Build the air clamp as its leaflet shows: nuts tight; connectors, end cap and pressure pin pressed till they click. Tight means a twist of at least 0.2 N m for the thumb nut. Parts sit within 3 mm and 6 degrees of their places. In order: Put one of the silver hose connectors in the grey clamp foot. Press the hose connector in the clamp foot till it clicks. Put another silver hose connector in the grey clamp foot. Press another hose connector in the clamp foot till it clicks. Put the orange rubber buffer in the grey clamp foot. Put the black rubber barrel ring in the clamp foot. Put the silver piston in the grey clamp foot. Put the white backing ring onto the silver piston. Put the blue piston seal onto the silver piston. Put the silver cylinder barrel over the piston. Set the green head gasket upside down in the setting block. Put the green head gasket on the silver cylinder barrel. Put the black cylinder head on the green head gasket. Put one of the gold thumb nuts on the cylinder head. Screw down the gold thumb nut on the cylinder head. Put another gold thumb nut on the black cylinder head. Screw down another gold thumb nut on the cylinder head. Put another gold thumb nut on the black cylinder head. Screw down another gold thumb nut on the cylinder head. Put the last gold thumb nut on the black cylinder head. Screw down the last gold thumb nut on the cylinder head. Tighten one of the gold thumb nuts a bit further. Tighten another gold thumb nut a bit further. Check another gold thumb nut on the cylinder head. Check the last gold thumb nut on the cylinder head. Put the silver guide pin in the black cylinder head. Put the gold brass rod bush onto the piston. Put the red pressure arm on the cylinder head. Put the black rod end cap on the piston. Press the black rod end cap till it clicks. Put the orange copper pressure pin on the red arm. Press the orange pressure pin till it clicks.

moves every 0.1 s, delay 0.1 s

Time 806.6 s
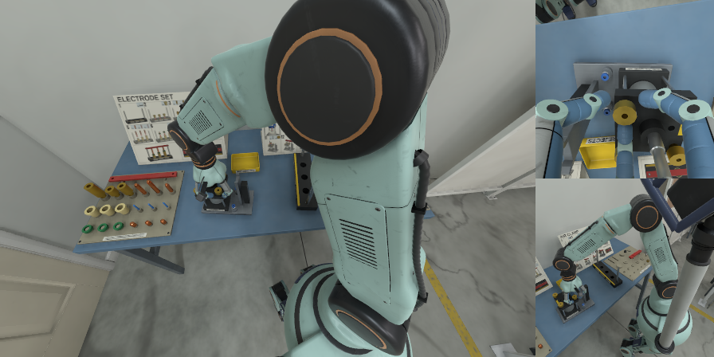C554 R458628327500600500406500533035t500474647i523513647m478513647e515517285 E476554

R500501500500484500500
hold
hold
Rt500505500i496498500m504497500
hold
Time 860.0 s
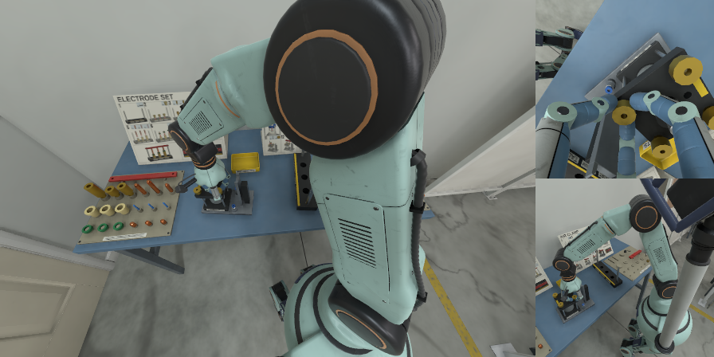C554 R458629327500600499476501597019t500483646i515506646m486512646e515517285 E476554

Rt500514494i480495490m514483490
Rt500515493i478494488m516482488
Rt500515492i477493487m516481487
Rt500510496i485495493m512489493
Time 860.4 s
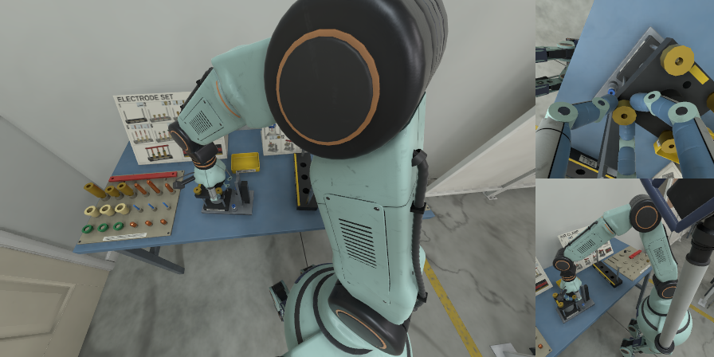C554 R458629327500600499488500599019t500483646i515507647m486512646e515517285 E476554

Rt500502499i496499499m503497499
Rt500498500i501501500m499501500
Rt500496500i503502500m497501500
R500500500t500493500i506504499m494502500
Rt500493500i506505499m492501500
Rt500496500i504504500m495500500
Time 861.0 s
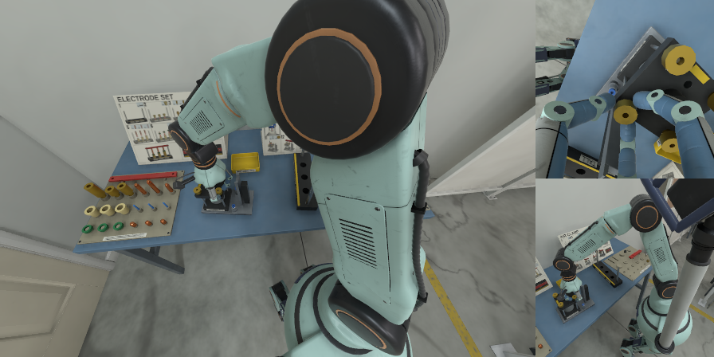C554 R458629327500600499488501599027t500479647i519509647m483514647e515517285 E476554

Rm498499500
R500500500500494500500
R500500500500473500500m500499500
R500499500500453500500
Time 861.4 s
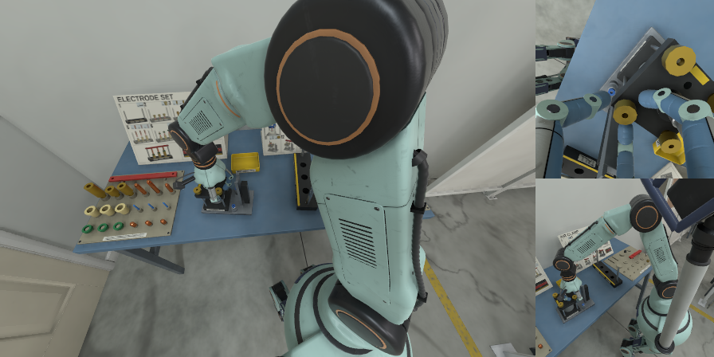C554 R458629327500600499484501599036t500474647i523513647m478514647e515517285 E476554

R500500500500446500500
R500500500500445500500
R500500500500445500500
R500500500500452500500
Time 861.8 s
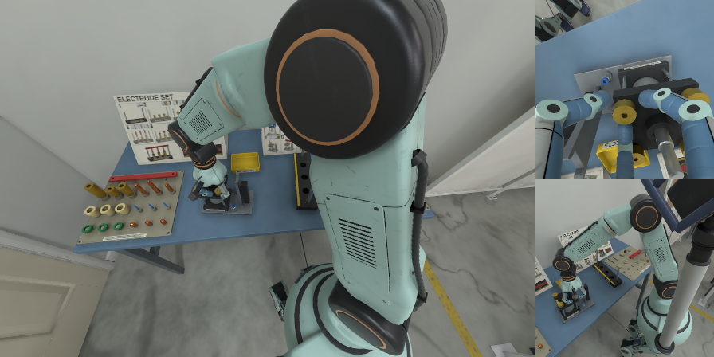C554 R458629327500600499420500561035t500474647i523513647m478513647e515517285 E476554

R500500500500473500500
R500500500500492500500
hold
hold
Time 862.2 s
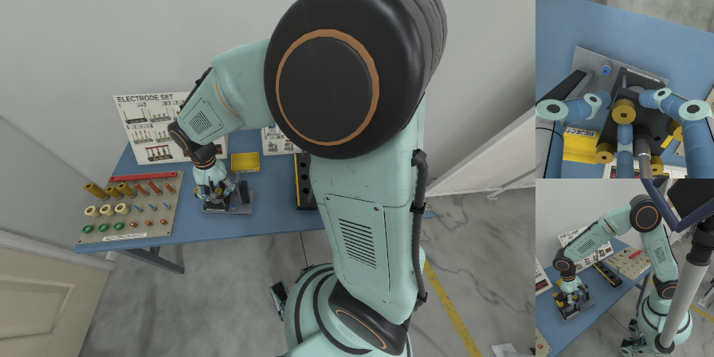C554 R458629327500600499402500520035t500474647i523513647m478513647e515517285 E476554

hold
hold
hold
Rt500505500i495498500m504497500
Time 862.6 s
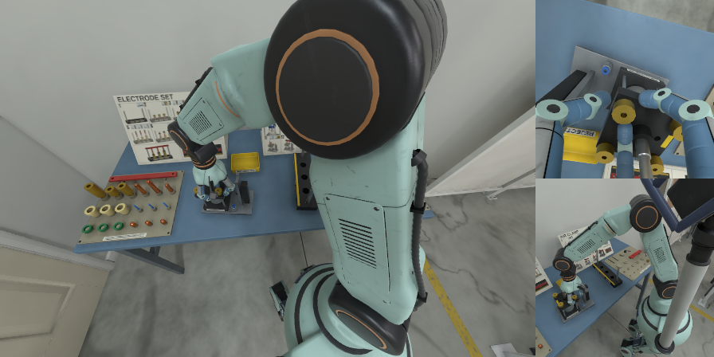C554 R458629327500600499402500520035t500474647i523513647m478513647e515517285 E476554

hold
Rt500505500i495497500m504497500
Rt500505500i496497500m505497500
Rt500505500i496497500
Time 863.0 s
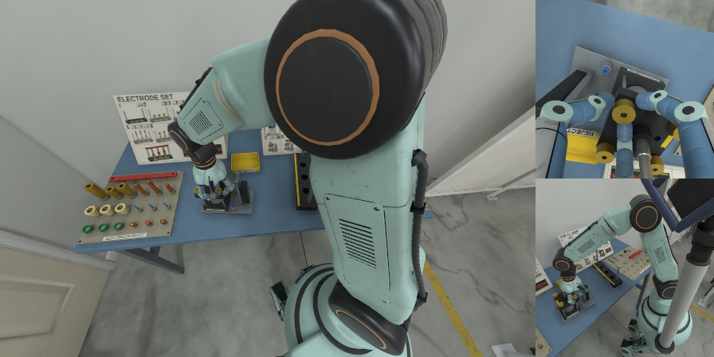C554 R458629327500600499402500520025t500480647i518510647m482510647e515517285 E476554

Rt500500499i495497500m502499500
Rt500499499i497499499m500500499
Rt500508497i492496496m509494496
R500500500500503500500t500514495i487493492m515491492
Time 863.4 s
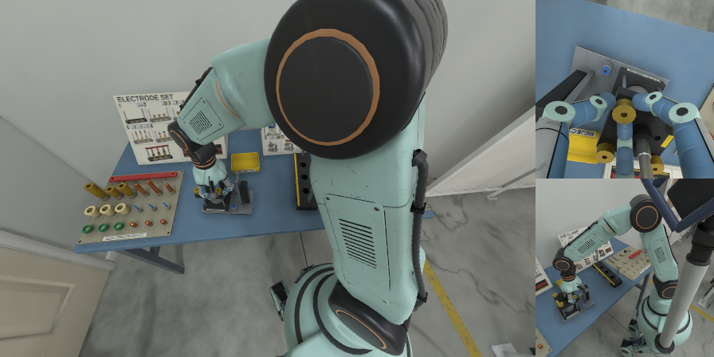C554 R457629327500600499402500520022t500480646i515509647m483510647e515517285 E476554

R500500501500515500500t500512495i488493493m514492493
R500500501500529500500t500513495i486492493m515490492
R500499501500541500500i485494492
R500500500500549500500t500512495m512488492
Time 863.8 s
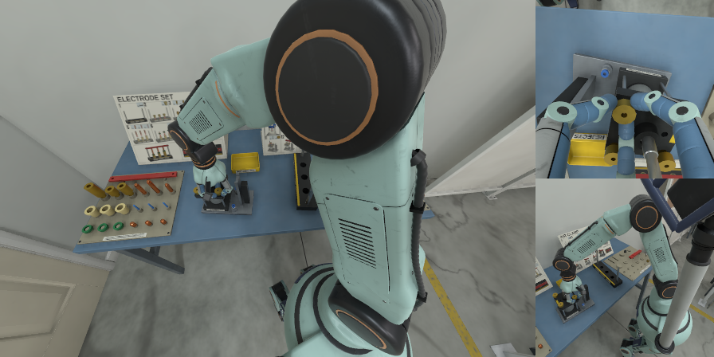C554 R458629328500600499409500542019t500482646i516506646m486511646e515517285 E476554

R500500500500552500500i483497492m511486493
R499500499500550500500
R499500499500541500500i482498492m509485492
R500500500500529500500t500513494i481499492m511483492
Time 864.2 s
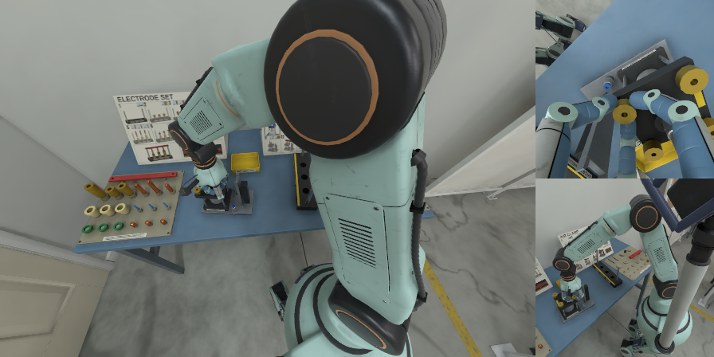C554 R458629328500600499462501593019t500483647i516505646m487512646e515517285 E476554

R500500500500515500500t500514493i479498490m513481490
R500500500500505500500t500516492i478498489m514479488
Ri478498489m515478487
Rt500516492i478499489
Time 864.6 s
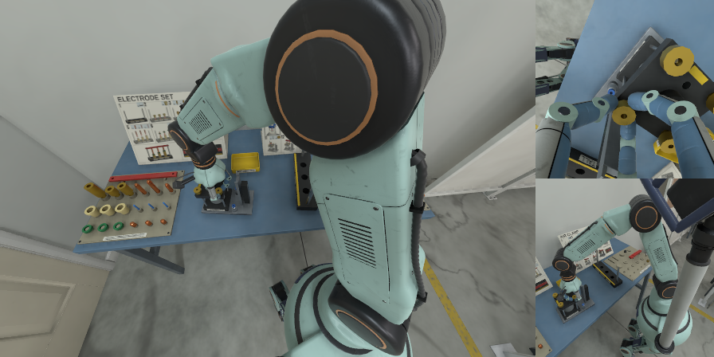C554 R457629328500600499488501599018t500483646i515504646m486513647e515517285 E476554

Rt500512495i485498493m512484492
Rt500503498i495500498m503495498
Rt500499500i501501500m499501500
Rt500497500i503502500m497501500
R501500500t500495500i504504500m495501500
Rt500492500i506507500m492501500
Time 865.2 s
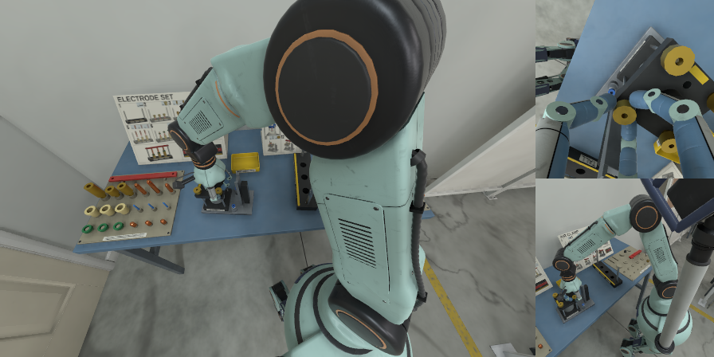C554 R457629328500600499488501599023t500480647i518505646m484515647e515517285 E476554

Rt500494500i505507501m494500500
Rt500497500i503505501m496499500
R500500500500495500500m499498500
R500499500500475500500i500501500
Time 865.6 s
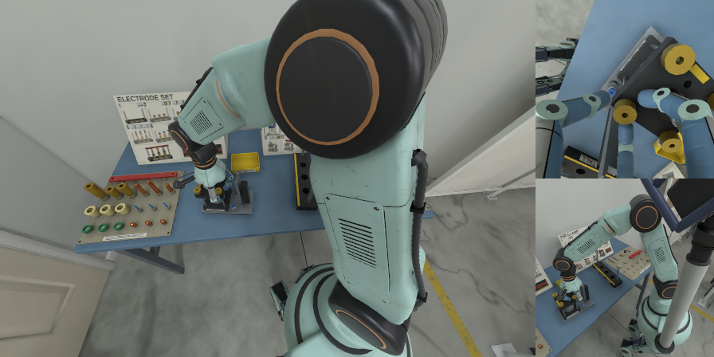C554 R458629328500600499487501599036t500474647i523512647m478514647e515517285 E476554

R500499500500455500500
R500500500500446500500
R500500500500445500500
R500500500500446500500
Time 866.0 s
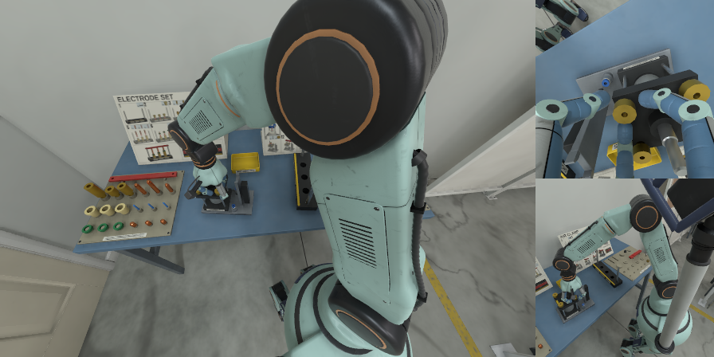C554 R458629328500600499422501562036t500474647i522513647m478513647e515517285 E476554

R500500500500451500500
R500500500500470500500
hold
hold
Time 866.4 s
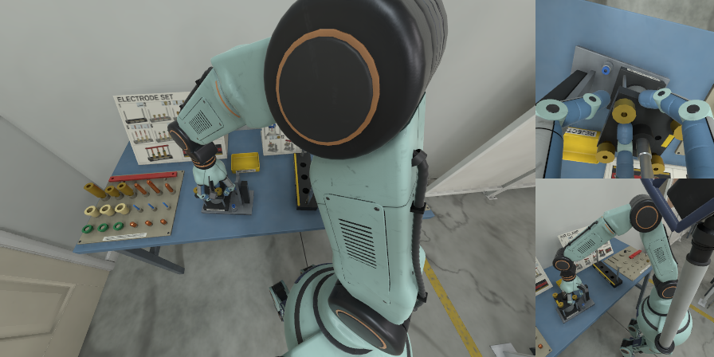C554 R458629328500600500402500520036t500474647i522513647m478513647e515517285 E476554

Rt500501500i499500500m501499500
Rt500505500i496498500m505497500
Rt500505500
Rt500505500i496498500m505497500
Rt500505500i496498500m505497500
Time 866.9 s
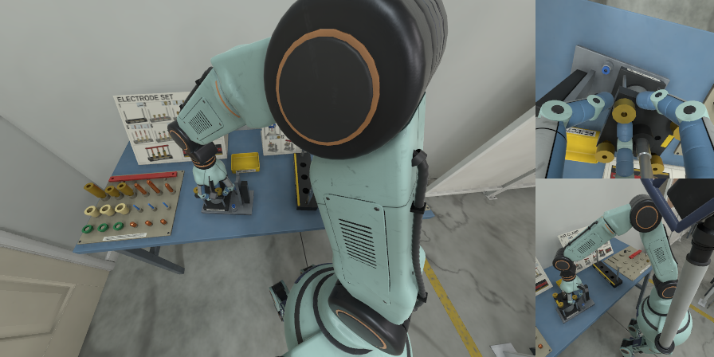C554 R458629328500600500402500520027t500478647i519511647m482511647e515517285 E476554

Rt500505500i496498500m505497500
Rt500501500i496497500m501500500
Ri495497500m500500499
Rt500508496i492495495m511493494
R499501500500505500500t500518491i481489487m523486486
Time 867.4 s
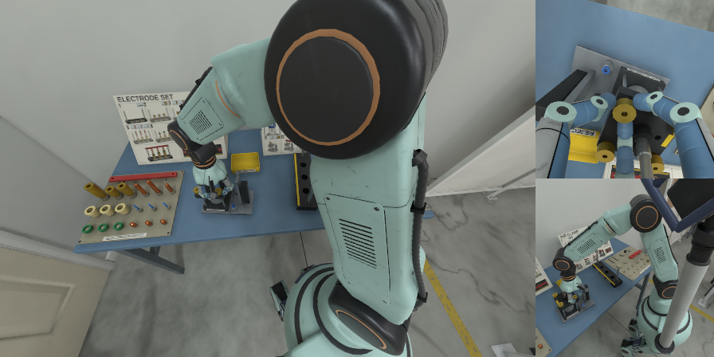C554 R458628328500600500402500520022t500481647i516509647m483510648e515517285 E476554

R499501500500512500500t500522489i477487484m527484483
R498500501500520500500m525485483
R498500501500527500500t500523488i474488483m526482481
R498500501500523500500t500526485i470488479m527480478
